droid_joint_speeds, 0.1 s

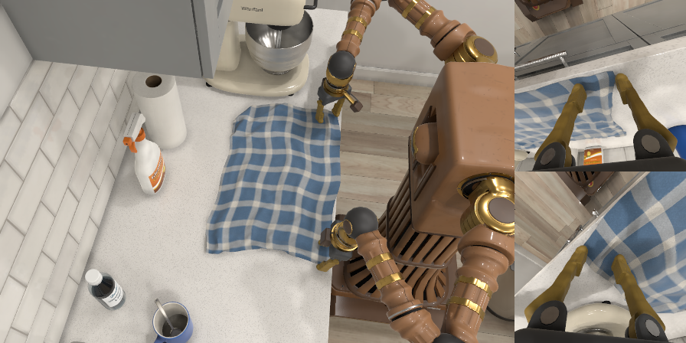R joints 108 43 73 122 96 79 -48, 391 -158 20, 4 0 -100, 82 57 3, 42. L joints 92 74 91 136 -101 -85 63, 372 290 21, 24 0 -97, 0 100 0, 50. Torso joints 358. Camera 487 723 1118, 7 -51 -86, -99 -14 0

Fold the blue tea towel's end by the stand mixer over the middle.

[0.18, -0.02, 0.12, -0.06, 0.25, 0.15, -0.06, 0.58, 0.23, -0.04, 0.11, -0.06, 0.29, -0.18, -0.05, 0.50, 0.001]
